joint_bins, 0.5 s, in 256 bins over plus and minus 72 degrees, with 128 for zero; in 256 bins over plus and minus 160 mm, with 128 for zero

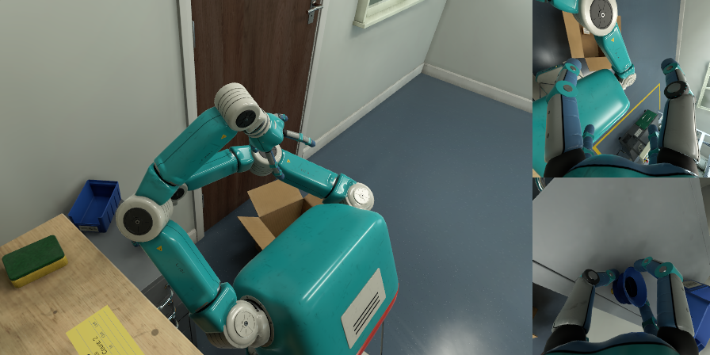R joints 142 11 -88 58 110 -61 75, 549 219 643, 19 40 -90, 98 -2 20, 34, tips 0 -13 123, 32 0 123, 0 34 127, -101 0 103. L joints 157 42 -36 86 -50 92 52, 270 -25 1015, -8 -67 -74, 52 -66 54, 126, tips 0 73 123, 73 0 123, 0 -73 123, -73 0 123. Torso joints 7. Camera -133 567 1545, 45 -60 -66, -76 -65 7

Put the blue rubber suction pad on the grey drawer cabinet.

128 128 128 129 127 129 129 38 128 128 128 128 128 128 128 128 128 128 128 128 128 128 128 128 128 128 128 255 128 128 128 128 128 128 128 128 128 128 128 128 128
